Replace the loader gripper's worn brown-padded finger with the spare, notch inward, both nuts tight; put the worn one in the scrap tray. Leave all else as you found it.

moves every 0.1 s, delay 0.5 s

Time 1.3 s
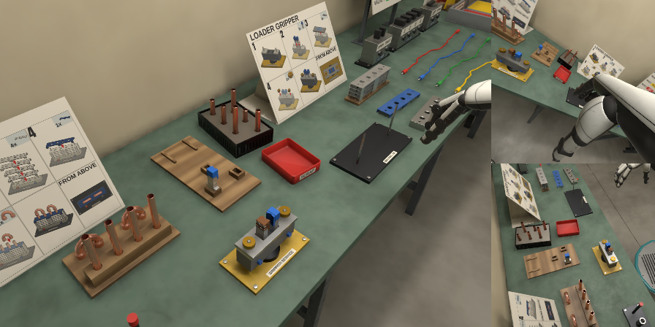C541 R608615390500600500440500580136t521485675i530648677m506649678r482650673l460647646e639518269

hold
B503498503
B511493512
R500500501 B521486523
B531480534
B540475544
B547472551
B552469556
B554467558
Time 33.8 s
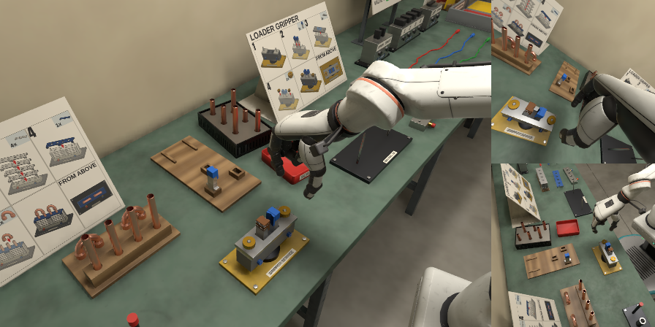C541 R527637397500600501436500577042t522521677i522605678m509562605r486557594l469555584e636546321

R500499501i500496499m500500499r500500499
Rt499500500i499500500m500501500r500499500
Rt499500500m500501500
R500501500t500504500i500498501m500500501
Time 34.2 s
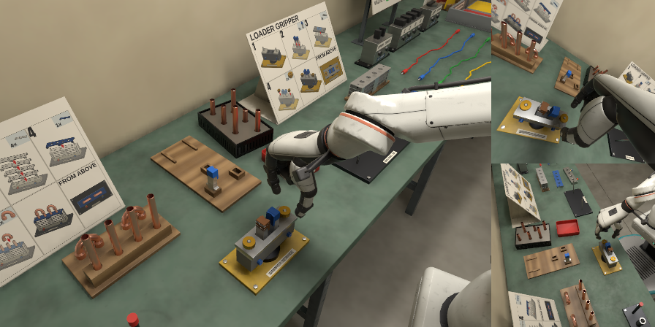C541 R524644390501600500443500582035t522525677i522602678m509562605r486557594l470556584e635545325

R500503500500503500500t500505500i500495500
R499506501500507500500t500505500i500494500
R499510502500511500500t500505499i500494499m500500499r500501499
R499513502500514500500t500499500i500499500m500501500r500501500
R499515502501514500500t500504499i500495499m500500499
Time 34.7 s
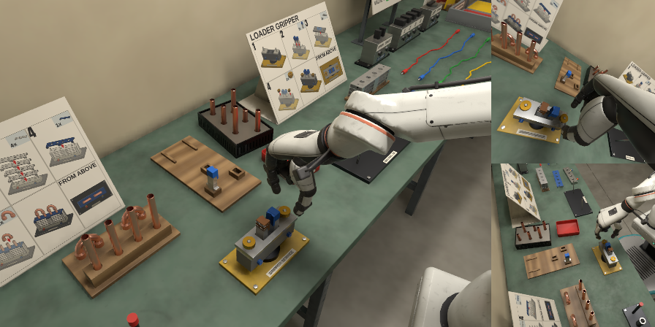C541 R524644390501600500443500582032t521529677i521603678m509562605r486557594l470555584e635545325

R499516502501512500500t501511498i501488497m500500497r500500497l501501497
R500514501500507500500t500499500i499500500m500500501r500499500l501500500
R501510501t500497501i499505501r500500501
hold
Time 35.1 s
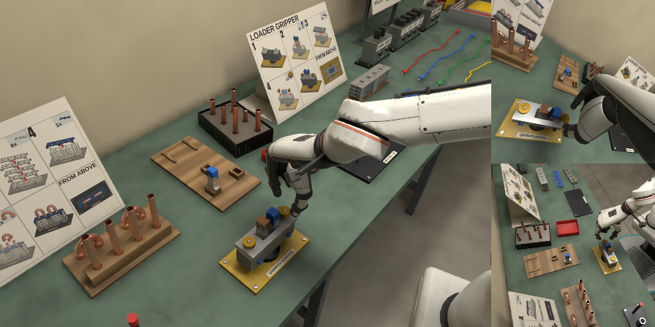C541 R524647391501600500451501587024t521535676i522597678m509562605r486557594l470555584e632545327

Rl500500501
hold
R500500500t500504500i500497500
Rt500505500i500496500
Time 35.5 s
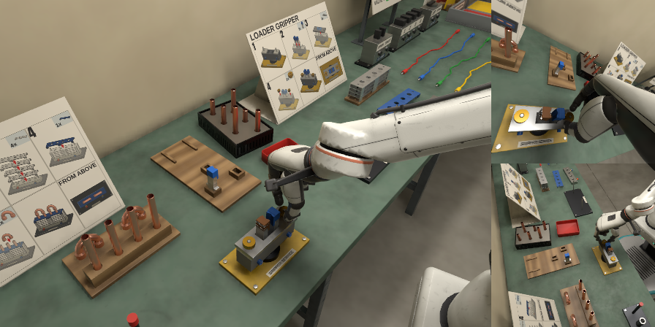C541 R523654391500600500467500594013t522541675i522590676m509562603r486557592l470556583e626543330

Rt500501500i500495500
Ri500495500
Rt501511498i501490498m500500498r500500499l500500499
Rt501509498i501494498m500500496r500500497l500500497
Rt501508498m500500496r500500496
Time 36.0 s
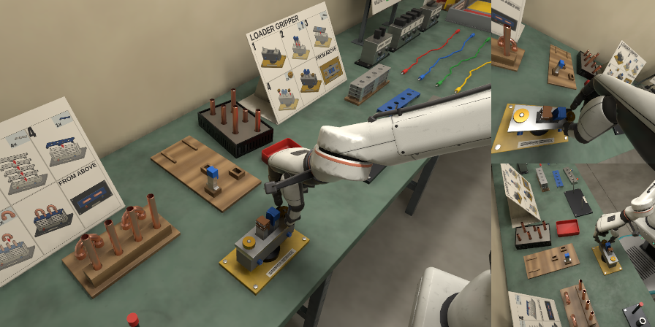C541 R523655391500600500467500594021t521537677i522596678m509562606r486557594l470556585e625543330

Rt501508498m500500497l501501497
R500500501500496500500t501508498i500498499m500500498r500501497
R500500501500484500500t501509498i500497499m500500498
R501500501500475500500t501510498i500496499m500500498l500500499
R501499500500475501500t502510498i501496499r499500499
